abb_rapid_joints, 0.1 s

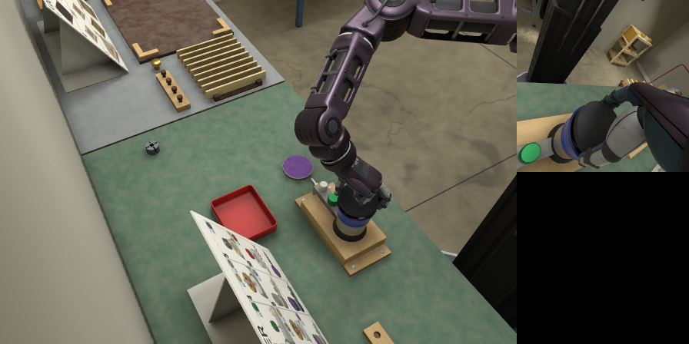R joints 93 46 -114 81 133 -78 -109, 448 -191 153, -1 0 -100, -66 75 0, 70, tips 12 0 105, 20 82 106, 5 83 105, -8 36 47, -19 35 43. Torso joints 794. Base. Camera 873 152 861, -31 -54 -78, -87 50 0
MoveAbsJ [92.7,45.9,-114.1,81.2,133.3,-77.5,-108.8], vmax, fine, tool0;
g_MoveTo 69.8;
Set_thumb [12.4,0.1,104.7];
Set_index [20.3,82.4,106.2];
Set_middle [5.5,82.7,105.3];
Set_ring [-8.5,35.7,47.1];
Set_little [-18.5,35.2,43.2];
Set_torso [794.4];
Set_base [0.0,0.0,0.0];

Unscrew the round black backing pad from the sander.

MoveAbsJ [92.8,45.7,-114.1,81.1,133.3,-77.5,-108.4], vmax, fine, tool0;
g_MoveTo 55.0;
Set_thumb [10.1,18.9,104.7];
Set_index [19.7,77.3,107.9];
Set_middle [5.2,71.9,105.3];
Set_ring [-8.5,35.5,47.7];
Set_little [-18.0,34.5,43.9];
Set_base [0.1,-0.2,0.0];
